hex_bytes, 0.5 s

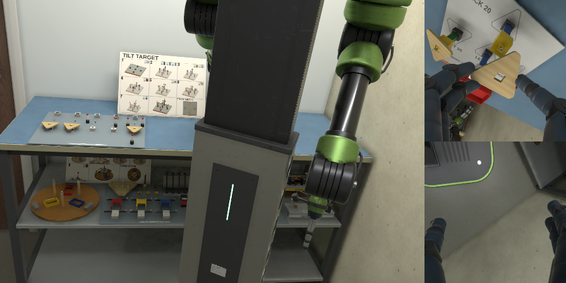R 430 751 1001, 7 98 19, 35 -21 91, 126, tips 0 -75 146, 12 74 147, -12 74 147. L 222 495 1725, 4 94 -35, 80 18 57, 47, tips 0 34 145, 12 -34 146, -12 -26 147. Base. Camera 1509, 5 42 91, 99 -12 0

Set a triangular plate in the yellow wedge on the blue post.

8008008008008008000008008008008008008008008008009087FB85280E80784ABDC800800800800800800800800800800800800
